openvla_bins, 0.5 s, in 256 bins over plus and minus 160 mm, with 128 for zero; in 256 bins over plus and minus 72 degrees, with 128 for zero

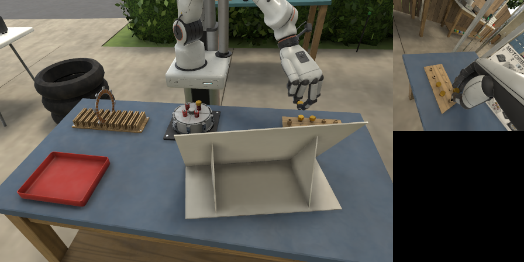R 363 -103 921, 7 76 65, 42 57 -71, 11, tips 22 50 176, 34 82 177, 9 81 178, -14 61 79, -31 60 72. Base. Camera 636, -7 -77 -64

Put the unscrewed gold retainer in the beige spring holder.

199 140 136 130 149 145 0 128 128 128 128 128 128 128 128 128 128 128 128 128 128 128 128 128 128
